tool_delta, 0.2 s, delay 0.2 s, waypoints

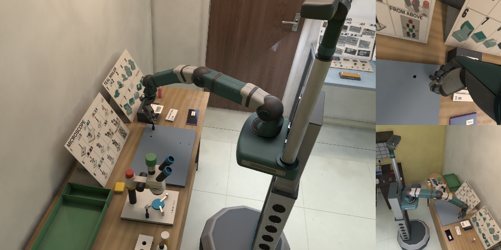R -154 1221 1428, 43 80 -43, -56 60 57, 10, tips 14 33 125, 24 58 126, 6 58 125. Base. Camera 1321, 2 66 75, 100 -4 0

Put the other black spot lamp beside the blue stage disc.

R500501500500500500490t501509497i499494498m500496498 B500500500
